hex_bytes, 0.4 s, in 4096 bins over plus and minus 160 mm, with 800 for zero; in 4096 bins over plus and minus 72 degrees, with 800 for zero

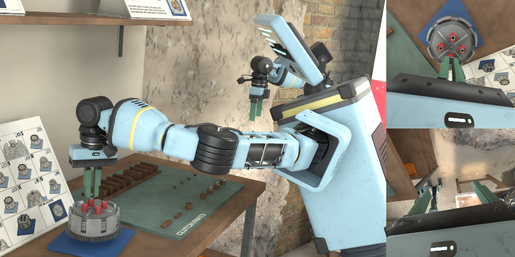R 292 411 2008, 0 100 0, 35 0 94, 100. L -215 475 1193, 0 100 0, -91 0 -42, 9. Base. Camera 602, 2 24 97, 100 -9 0

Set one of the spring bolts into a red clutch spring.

80080080080080080016D8037FB8027FB7FEBD3FEE800800800
